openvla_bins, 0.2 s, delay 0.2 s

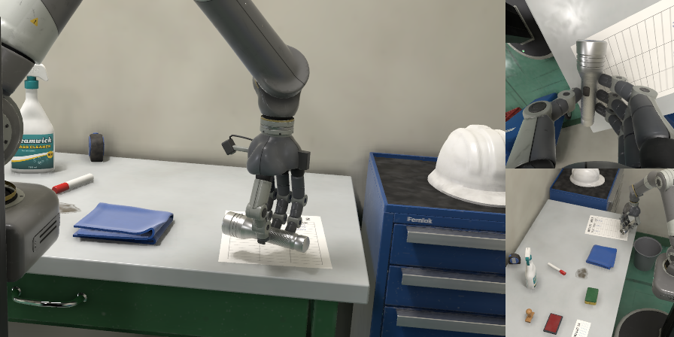R 31 107 1376, -6 96 26, 46 -21 86, 24, tips 0 -25 175, 30 22 178, 0 22 178, -30 21 178. Camera 534, 6 -96 -26

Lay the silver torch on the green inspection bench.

129 119 162 136 129 125 15 128 128 128 128 128 128 128 128 128 128 128 128
